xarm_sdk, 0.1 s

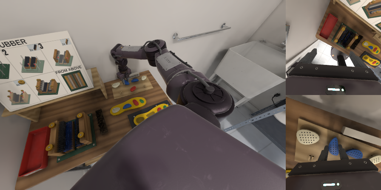R 593 -390 834, 0 0 -100, -5 -100 0, 33. L 523 232 1221, 0 0 -100, 0 -100 0, 110. Base. Head -49 54. Camera 105 -56 1446, 38 -44 -82, -75 -66 0
right.set_servo_cartesian([593.4, -390.4, 834.1, 180.0, 0.1, -2.9])
right.set_gripper_position(257)
left.set_servo_cartesian([522.8, 232.3, 1220.7, -180.0, 0.1, 0.0])
left.set_gripper_position(850)
base.move(0.0, 0.0, 0.0)
head.move(-48.7, 54.5)

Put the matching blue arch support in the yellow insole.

right.set_servo_cartesian([593.2, -389.0, 836.8, 180.0, 0.0, -2.9])
right.set_gripper_position(213)
left.set_servo_cartesian([522.8, 232.3, 1220.8, -180.0, 0.1, 0.0])
